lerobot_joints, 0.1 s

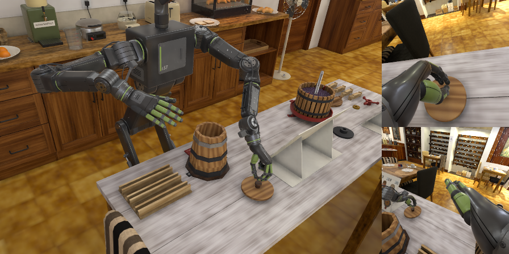R joints 127 101 -116 125 -80 41 -156, 418 -303 1131, 21 54 -81, 95 8 29, 30, tips 56 104 74, 27 143 96, 4 154 102, -18 145 97, -40 123 85. L joints 77 11 -115 60 42 -33 110, 642 4 827, 10 -39 -91, -97 -23 -1, 4, tips 15 -47 120, 22 -61 122, 3 -72 124, -10 -40 66, -21 -39 60. Torso joints 468. Base. Camera 1118 -848 1679, -60 58 -55, 68 74 4
{"right_j1.pos": 126.8, "right_j2.pos": 100.9, "right_j3.pos": -116.4, "right_j4.pos": 125.2, "right_j5.pos": -80.1, "right_j6.pos": 40.5, "right_j7.pos": -156.0, "right_grip.pos": 31, "right_thumb_x.pos": 55.9, "right_thumb_y.pos": 103.8, "right_thumb_z.pos": 74.5, "right_index_x.pos": 27.1, "right_index_y.pos": 143.4, "right_index_z.pos": 96.4, "right_middle_x.pos": 3.9, "right_middle_y.pos": 153.6, "right_middle_z.pos": 101.8, "right_ring_x.pos": -17.7, "right_ring_y.pos": 144.9, "right_ring_z.pos": 97.5, "right_little_x.pos": -39.8, "right_little_y.pos": 122.8, "right_little_z.pos": 85.4, "left_j1.pos": 77.0, "left_j2.pos": 10.5, "left_j3.pos": -115.4, "left_j4.pos": 60.4, "left_j5.pos": 41.9, "left_j6.pos": -33.0, "left_j7.pos": 110.4, "left_grip.pos": 4, "left_thumb_x.pos": 14.9, "left_thumb_y.pos": -47.1, "left_thumb_z.pos": 119.6, "left_index_x.pos": 21.9, "left_index_y.pos": -60.6, "left_index_z.pos": 121.8, "left_middle_x.pos": 2.8, "left_middle_y.pos": -71.5, "left_middle_z.pos": 124.1, "left_ring_x.pos": -9.8, "left_ring_y.pos": -40.4, "left_ring_z.pos": 66.1, "left_little_x.pos": -21.5, "left_little_y.pos": -39.3, "left_little_z.pos": 59.7, "t1.pos": 468.0, "forward.pos": 0.0, "left.pos": 0.0, "turn_left.pos": 0.0}

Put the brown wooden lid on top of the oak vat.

{"right_j1.pos": 126.8, "right_j2.pos": 100.7, "right_j3.pos": -116.5, "right_j4.pos": 125.0, "right_j5.pos": -80.0, "right_j6.pos": 40.5, "right_j7.pos": -156.0, "right_grip.pos": 31, "right_thumb_x.pos": 56.2, "right_thumb_y.pos": 103.5, "right_thumb_z.pos": 74.3, "right_index_x.pos": 26.9, "right_index_y.pos": 143.6, "right_index_z.pos": 97.1, "right_middle_x.pos": 3.9, "right_middle_y.pos": 153.6, "right_middle_z.pos": 101.8, "right_ring_x.pos": -18.0, "right_ring_y.pos": 144.5, "right_ring_z.pos": 97.8, "right_little_x.pos": -40.2, "right_little_y.pos": 122.7, "right_little_z.pos": 85.7, "left_j1.pos": 75.5, "left_j2.pos": 9.7, "left_j3.pos": -114.8, "left_j4.pos": 58.0, "left_j5.pos": 42.0, "left_j6.pos": -32.1, "left_j7.pos": 109.2, "left_grip.pos": 1, "left_thumb_x.pos": 14.3, "left_thumb_y.pos": -48.8, "left_thumb_z.pos": 119.2, "left_index_x.pos": 22.3, "left_index_y.pos": -60.9, "left_index_z.pos": 121.9, "left_middle_x.pos": 2.8, "left_middle_y.pos": -70.5, "left_middle_z.pos": 124.1, "left_ring_x.pos": -9.8, "left_ring_y.pos": -40.5, "left_ring_z.pos": 66.2, "left_little_x.pos": -21.3, "left_little_y.pos": -39.3, "left_little_z.pos": 59.8, "t1.pos": 467.1, "forward.pos": -0.2, "left.pos": -0.2, "turn_left.pos": 0.0}
